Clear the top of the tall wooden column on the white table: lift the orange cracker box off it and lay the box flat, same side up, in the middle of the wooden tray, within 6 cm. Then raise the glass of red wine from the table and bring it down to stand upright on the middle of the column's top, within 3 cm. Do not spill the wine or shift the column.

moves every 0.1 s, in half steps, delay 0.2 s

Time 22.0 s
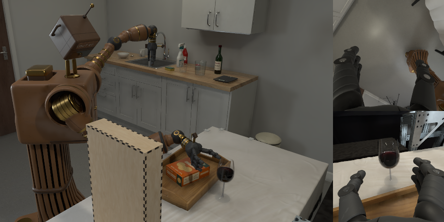C521 R557679556563517424423500436112t500435645i523564647m500564647r477564647e437689588 L476608807500600500508500400126t500576645i523426647m500426647r477426647e413568751

R506500489t500505500i500496500m500495500r500495500
R517504477 L498498498
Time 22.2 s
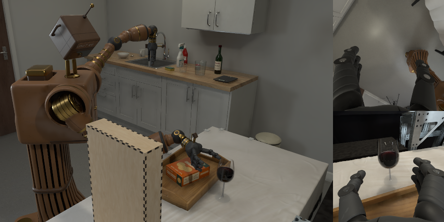C521 R557679555563518424423500436112t500435645i523564647m500564647r477564647e438688588 L476608807500600500508500400126t500576645i523426647m500426647r477426647e414568751

R532510459i500496500 L498498498
R546512444t500501500i500499500m500499500r500499500
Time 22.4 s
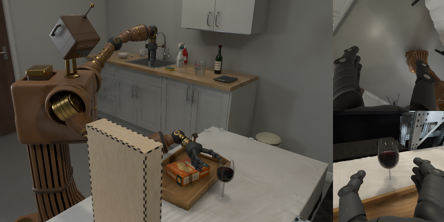C521 R557679555563518424423500436112t500435645i523564647m500564647r477564647e438688587 L476608807500600500508500400126t500576645i523426647m500426647r477426647e414568751

R553514435t500505501i500497501m500497501r500497501 L500500500
R551514438t500498500i500499500m500499500r500499500
